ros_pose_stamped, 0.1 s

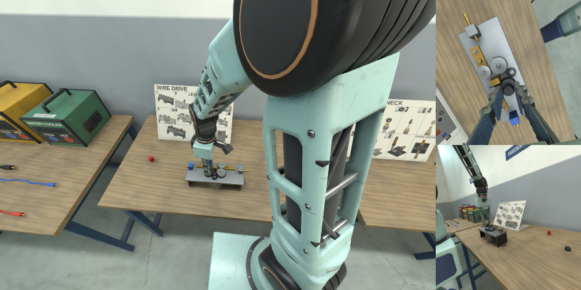R 343 216 134, 0 0 -100, -99 13 0, 25. Base. Camera -3 142 692, 64 6 -76, 10 -100 0
pose: {position: {x: 0.3432, y: 0.2162, z: 0.1339}, orientation: {x: 0.660, y: -0.751, z: -0.001, w: 0.003}}
gripper: {position: 0.0250}
base: {forward: 0.0000, left: 0.0000, turn_left: 0.000}

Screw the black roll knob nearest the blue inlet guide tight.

pose: {position: {x: 0.3441, y: 0.2172, z: 0.1339}, orientation: {x: 0.614, y: -0.790, z: 0.000, w: 0.001}}
gripper: {position: 0.0352}
base: {forward: -0.0001, left: 0.0001, turn_left: 0.000}
